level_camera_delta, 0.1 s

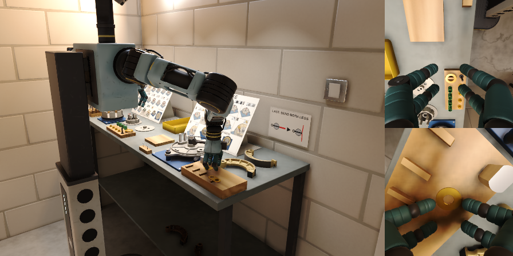R 84 494 1060, 0 100 0, 28 0 96, 32, tips 19 -24 109, 19 24 109, -19 25 109, -19 -24 109. L -299 327 1525, -1 100 0, -81 0 -59, 32, tips 19 24 131, 19 -24 131, -19 -24 131, -19 23 131. Base. Camera 527, 0 29 96, 100 0 0

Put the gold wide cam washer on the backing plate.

R500507501500500500501t500499500i500500500m500500500r500500500 L500500500t500501500i500500500m500499500r500501500 B500500500
